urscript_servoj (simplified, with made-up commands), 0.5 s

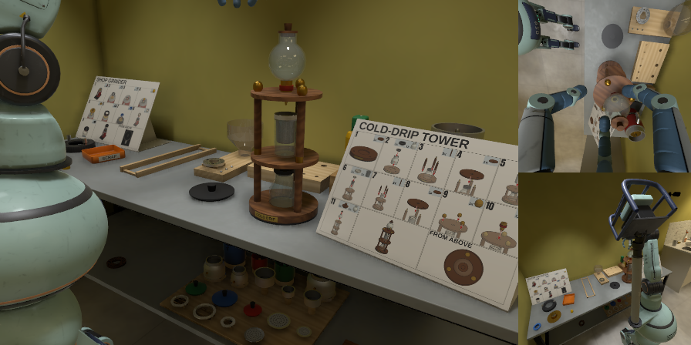R joints 19 8 75 2 89 6, 438 -142 538, 0 -1 -100, 91 -41 0, 59, tips 0 -38 146, 33 19 147, -32 19 147. Torso joints 280. Base. Camera -401 -742 473, 79 51 -34, 54 -84 0
servoj([0.3314, 0.1428, 1.3167, 0.0372, 1.5525, 0.0981])
rq_move(149)
set_thumb([0.000, -0.038, 0.146])
set_index([0.033, 0.019, 0.147])
set_middle([-0.032, 0.019, 0.147])
set_torso([0.280])
set_base([0.000, 0.000, 0.0000])

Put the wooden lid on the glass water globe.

servoj([0.1833, 0.0150, 1.5734, 0.0230, 1.4229, 0.2419])
rq_move(106)
set_thumb([0.000, -0.050, 0.147])
set_index([0.043, 0.025, 0.147])
set_middle([-0.043, 0.025, 0.147])
